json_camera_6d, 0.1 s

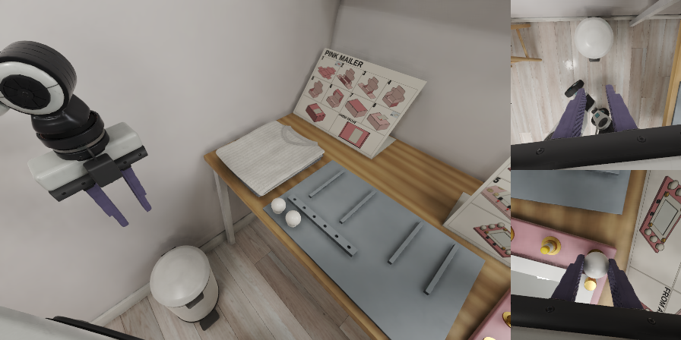R 628 267 472, 0 69 73, 78 -46 43, 41. L -236 80 423, 0 69 73, 69 -52 50, 36. Base. Camera 585, 0 -69 -73
{"right": {"position": [0.628, 0.267, 0.472], "rotation": [-0.626, -0.565, 0.537, 0.780, -0.456, 0.429], "gripper": 0.041}, "left": {"position": [-0.236, 0.080, 0.423], "rotation": [-0.721, -0.503, 0.477, 0.693, -0.523, 0.496], "gripper": 0.036}, "base": [0.000, 0.000, 0.000]}

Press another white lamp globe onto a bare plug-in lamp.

{"right": {"position": [0.628, 0.269, 0.474], "rotation": [-0.626, -0.566, 0.536, 0.780, -0.457, 0.428], "gripper": 0.031}, "left": {"position": [-0.236, 0.080, 0.423], "rotation": [-0.721, -0.503, 0.477, 0.693, -0.523, 0.496], "gripper": 0.036}, "base": [0.000, 0.000, 0.000]}
